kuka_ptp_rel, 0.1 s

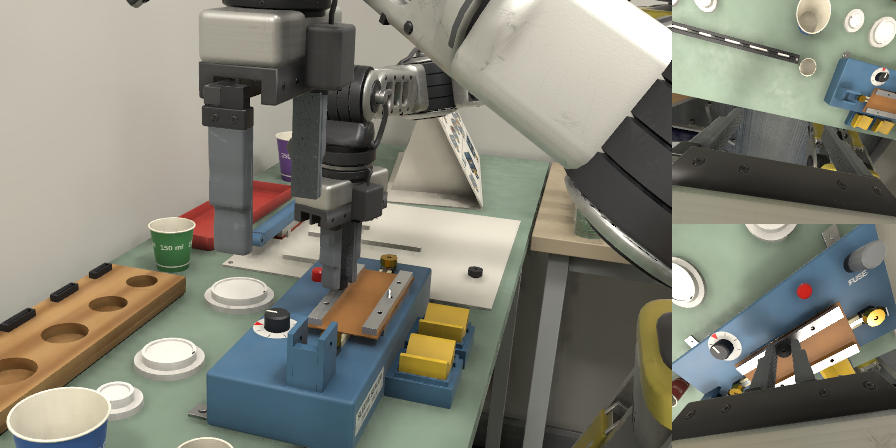R joints 76 9 -83 99 -103 97 109, 365 35 917, 0 0 -100, -35 -94 0, 21. L joints 157 86 -127 116 -72 115 -147, 302 394 1112, 0 0 -100, 0 -100 0, 110. Torso joints 412. Base. Camera 122 837 1261, 28 -90 -32, -95 -31 4

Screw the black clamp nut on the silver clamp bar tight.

R: PTP_REL {A1 -0.70, A2 -0.07, A3 0.72, A4 0.06, A5 -0.64, A6 0.65, A7 10.94}
R: GRIP(17.9)
